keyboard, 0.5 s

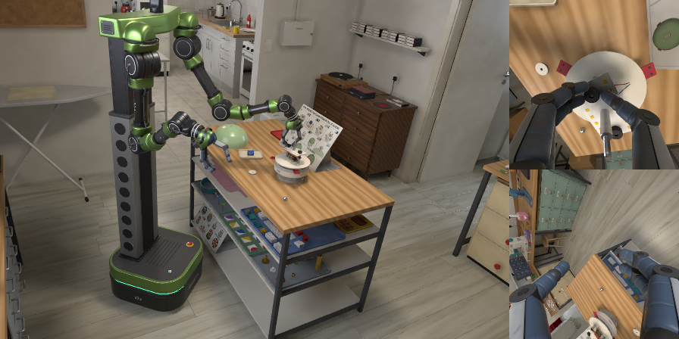R -76 766 1480, 56 78 -29, -75 62 22, 72, tips 0 -45 145, 12 44 147, -12 44 147. L 273 908 2057, -7 100 -1, 100 7 5, 20, tips 0 19 145, 12 -16 146, -12 -20 147. Base. Camera 1093, 4 47 88, 100 -9 0

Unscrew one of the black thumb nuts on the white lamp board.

L> a1 w1 q46 x20 thumb 0 -27 -14 index 0 21 -9 middle 0 24 -10
